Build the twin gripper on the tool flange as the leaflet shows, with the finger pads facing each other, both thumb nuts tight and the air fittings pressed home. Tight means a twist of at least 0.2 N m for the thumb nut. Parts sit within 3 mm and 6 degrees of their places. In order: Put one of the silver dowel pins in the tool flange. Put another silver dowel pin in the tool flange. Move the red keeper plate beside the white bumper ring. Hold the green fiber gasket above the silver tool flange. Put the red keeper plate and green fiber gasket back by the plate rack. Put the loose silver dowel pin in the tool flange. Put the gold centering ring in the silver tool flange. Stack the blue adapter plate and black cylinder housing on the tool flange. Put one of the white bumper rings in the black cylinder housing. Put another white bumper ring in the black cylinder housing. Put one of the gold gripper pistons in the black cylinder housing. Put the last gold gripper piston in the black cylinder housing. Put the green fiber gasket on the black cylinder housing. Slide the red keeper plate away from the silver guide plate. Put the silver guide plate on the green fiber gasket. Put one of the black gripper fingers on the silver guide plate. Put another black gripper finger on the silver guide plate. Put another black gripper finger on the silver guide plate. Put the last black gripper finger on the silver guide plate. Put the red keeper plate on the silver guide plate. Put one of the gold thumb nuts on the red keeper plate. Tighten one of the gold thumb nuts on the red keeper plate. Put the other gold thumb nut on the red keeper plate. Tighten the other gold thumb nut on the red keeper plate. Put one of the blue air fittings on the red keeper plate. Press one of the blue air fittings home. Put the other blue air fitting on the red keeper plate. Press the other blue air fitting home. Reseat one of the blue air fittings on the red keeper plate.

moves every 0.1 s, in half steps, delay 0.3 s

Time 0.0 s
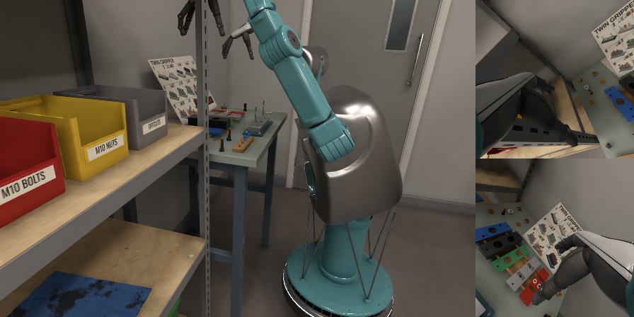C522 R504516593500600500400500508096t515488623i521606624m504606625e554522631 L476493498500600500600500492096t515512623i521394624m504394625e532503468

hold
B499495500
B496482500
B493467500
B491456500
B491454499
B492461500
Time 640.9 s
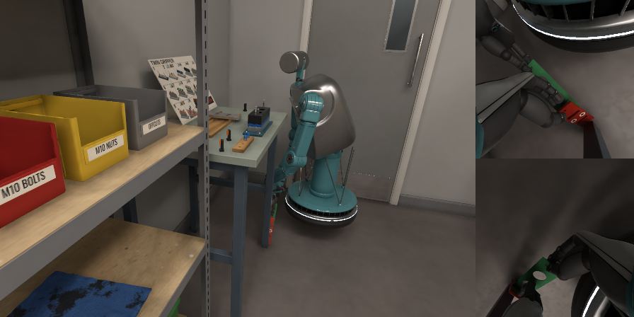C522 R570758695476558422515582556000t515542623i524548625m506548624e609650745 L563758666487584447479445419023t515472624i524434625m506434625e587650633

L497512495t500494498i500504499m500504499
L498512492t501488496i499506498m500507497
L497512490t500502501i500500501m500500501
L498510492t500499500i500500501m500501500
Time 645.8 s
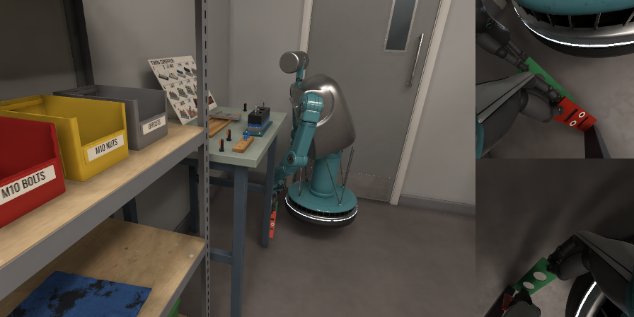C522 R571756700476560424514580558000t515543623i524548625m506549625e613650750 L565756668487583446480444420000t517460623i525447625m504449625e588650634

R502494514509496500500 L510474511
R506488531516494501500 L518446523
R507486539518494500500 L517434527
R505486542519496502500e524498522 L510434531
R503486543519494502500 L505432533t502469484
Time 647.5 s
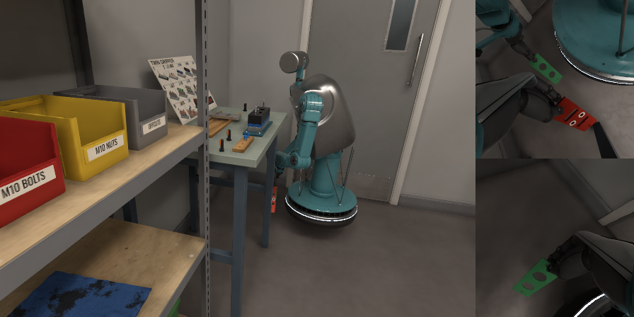C522 R573747737484587454502546589000t515543623i524547625m506549625e627647767 L564720685492583444489444418000t516460623i525448625m504449625e592650630

R496490546512496501500 L489492501499466503500
R497494526 L491494500499464503500
L493494499499464503500t501469484i493520490
L490494498500466504500
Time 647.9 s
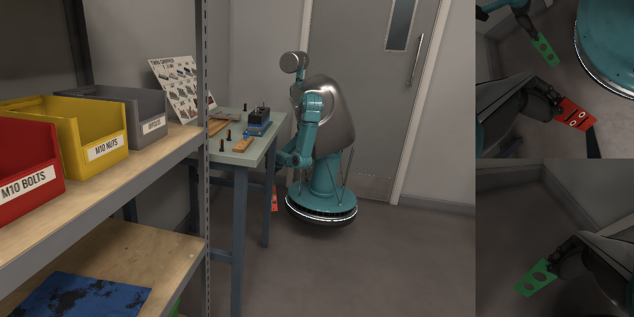C522 R573743754484593466498534594000t515543623i524547625m506549625e629645775 L563718685506582444512443418000t516460623i525448625m504449625e594651632

L490494498500466504500
L493494499499464503500
L494494496499464503500
L492494497499466503500
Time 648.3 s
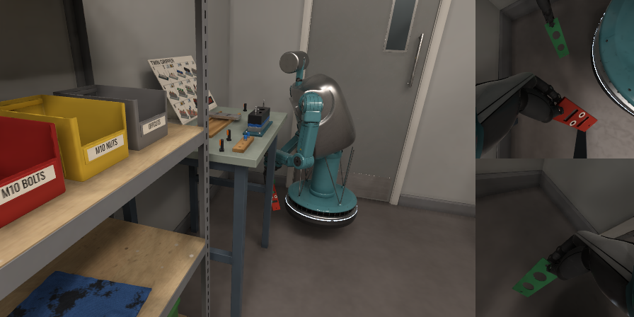C522 R572742757484593468497532595000t515543623i524547625m506549625e629644776 L561717685519583447535444425000t515460623i525448625m504449625e597651633

L494496496499466503500
Rt504525488m499486491 L494496496500466504500
L493496495502464504500
L495498494502464504500e507500497
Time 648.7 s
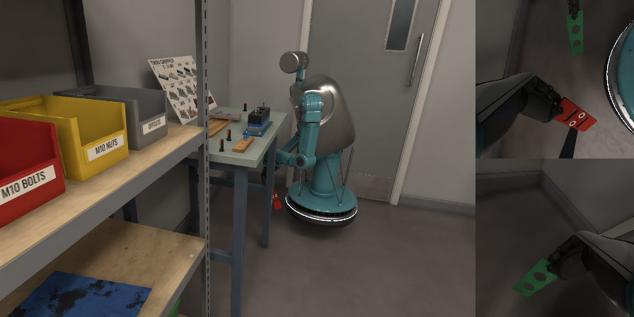C522 R572743757484593468497532595000t515543623i524547625m506549625e629644776 L560716685531583454554445437000t515460623i524448625m504449625e600651635

L495498494500466504500e497500488
L495498494499466503500e494500483
L497500493501466502500e495500485
L496500491502464504500i494520489m501514492
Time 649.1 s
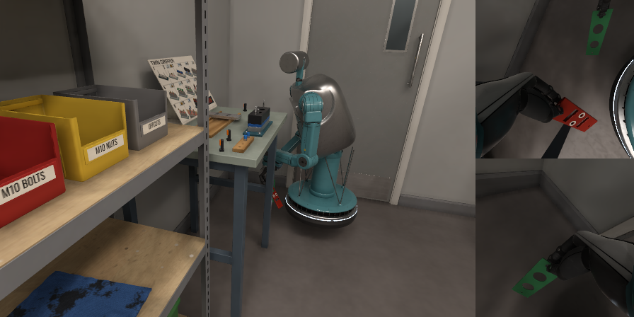C522 R572743757484593468497532595000t515542623i524547625m506549625e629644776 L559715684540584464571447454000t515460623i524448625m504449625e603651635

L496500491502464504500e506500490
L498500492502466504500e502500486
L499500489502466504500
L499500489502464504500e509498491
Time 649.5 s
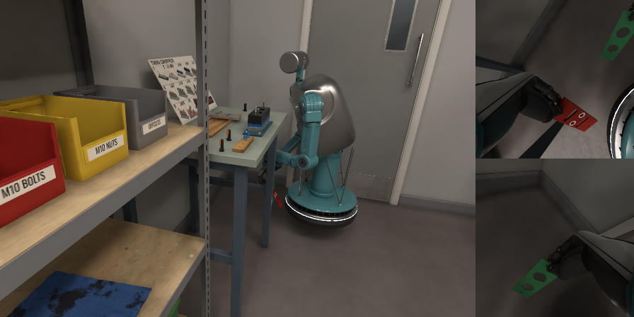C522 R572743757484593468497532595000t515542623i524547625m506549625e629644776 L558715683546586476582449474000t515460623i524448625m504449625e603651633

L500502491502464504500e501498484
L497502490502466504500e498498481
L499502489502466504500e501498484
L499504489504466503500
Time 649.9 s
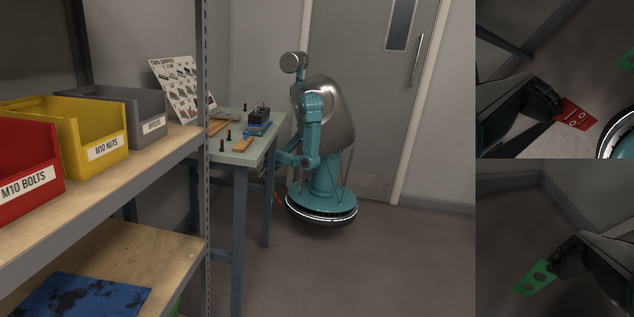C522 R572743757484593468497532595000t515542623i524547625m506549625e630644776 L558716681548588492588452499000t515460623i524448625m505448625e605651629

L501504488504466503500e511498490
Rt505526487m498485490 L503504488502464504500e506498486
L503506488502464504500
L503506488502466504500e513498489
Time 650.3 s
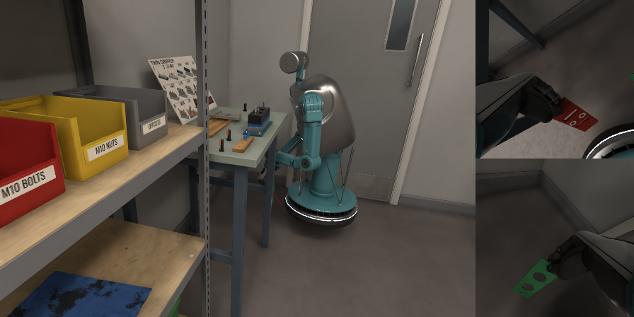C522 R572743757484593468497532595000t515542623i524547625m506549625e629644776 L558716680546589505587454518000t515460623i524448625m505448625e606651627

L503504488502466504500e506496484
L505506487504466505500
L506506488504464505500
L505508487503464505500
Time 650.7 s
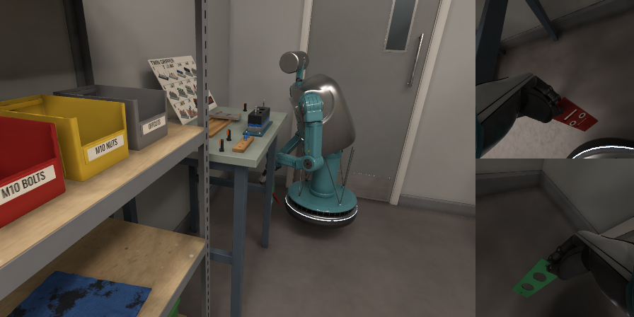C522 R572743757484593468497532595000t515542623i524547625m507549625e629644776 L558718678540590518580456540000t515460623i524448625m505448625e608650625

L505508487503466505500e523498502
L506508484504466503500e514498491
L506508484504466505500e509496487
L508510485504466505500
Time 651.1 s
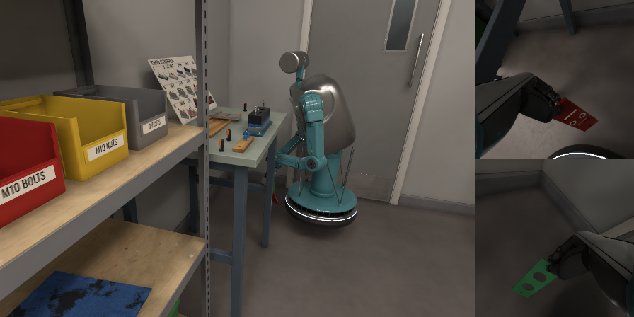C522 R572743757484593468497532595000t515542623i524547625m507549625e629644776 L559719675529591531567458561000t515460623i524448625m505448625e614649625

L508510485504464505500
L506510486504464505500e522496505
L508512485504466505500e513496496
L509512482503466505500e511496490
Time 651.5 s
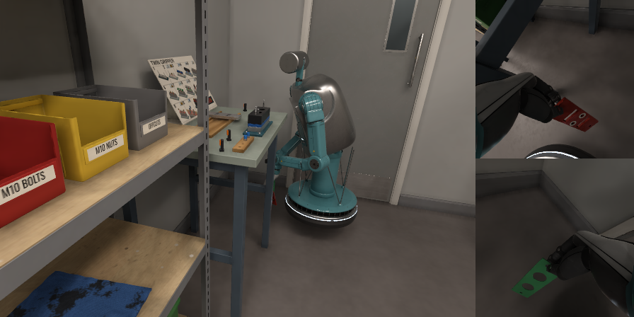C522 R572743757484593468497532595000t515542623i524547625m507549625e629644776 L560721672517590540550457575000t515460623i524448625m505448625e618648624

R502500499 L510512484504466505500
R501504493 L508512485504466505500e520494504
R500508487 L508512485504468505500e513496500
R499506489 L506508490502480504500
